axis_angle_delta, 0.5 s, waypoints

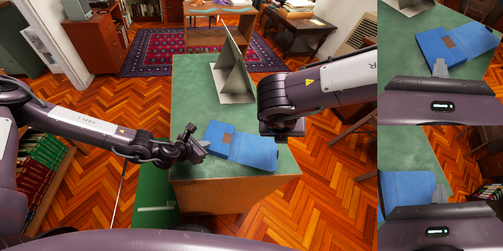R 455 -296 122, 30 -49 -82, -25 -87 43, 0. L 451 -45 44, 57 -60 -56, -73 -69 1, 0. Base. Camera 130 -8 549, 63 6 -77, 9 -100 -1

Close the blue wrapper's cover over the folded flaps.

right position: -0.2 -4.1 -2.4; rotation: 0.96 -0.27 0.00 21.5; gripper: 0.0
left position: 0.0 0.1 -0.7; rotation: 0.74 0.67 0.06 1.0; gripper: 0.1
base: 0.0 0.0 0.0
